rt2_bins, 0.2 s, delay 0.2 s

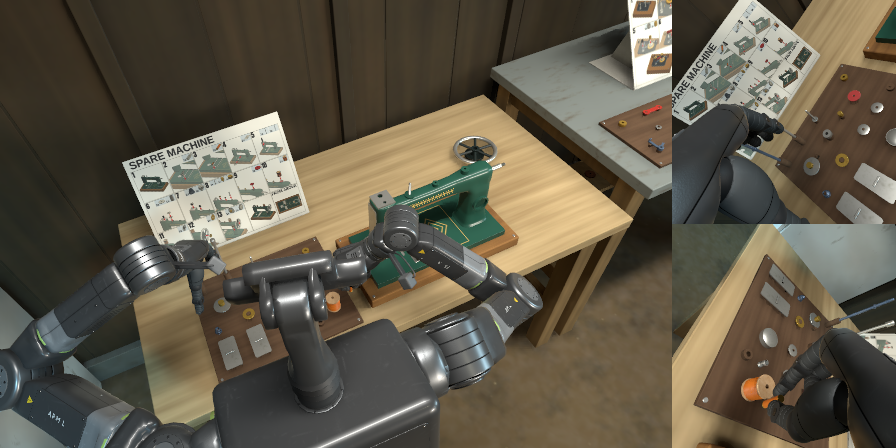R 360 -163 110, 23 -1 -97, 11 99 1, 0, tips 15 37 124, 16 55 125, 6 45 63, -10 43 56, -22 42 51. L 384 122 266, 0 0 -100, -91 42 0, 96, tips 15 12 123, 21 -106 124, 4 -106 125, -13 -107 122, -28 -104 102. Base. Camera -244 29 1036, 64 -19 -75, -37 -93 -8

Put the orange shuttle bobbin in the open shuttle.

0 130 104 128 127 103 134 255 128 128 128 128 128 128 128 128 128 128 128 128 128 128 128 128 128 128 128 128 128 0 128 128 128 128 128 128 128 128 128 128 128 128 128 128 128 128 128 128
